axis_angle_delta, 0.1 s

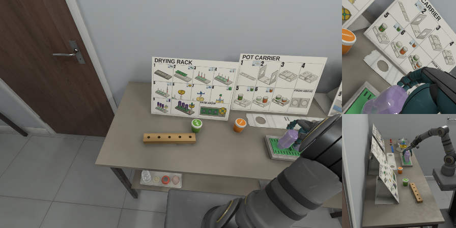R 409 -307 123, 0 0 -100, 99 -12 0, 71, tips 13 -3 105, 18 81 105, 3 81 106. Base. Head 5 50. Camera 16 165 679, 64 6 -77, 9 -100 0

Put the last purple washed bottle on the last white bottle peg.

position: 0.0 0.0 0.2; gripper: 7.3; thumb: 0.0 -0.2 0.0; index: 0.0 0.2 0.0; middle: 0.0 0.3 0.0
base: 0.0 0.0 0.0
head: 0.0 0.1
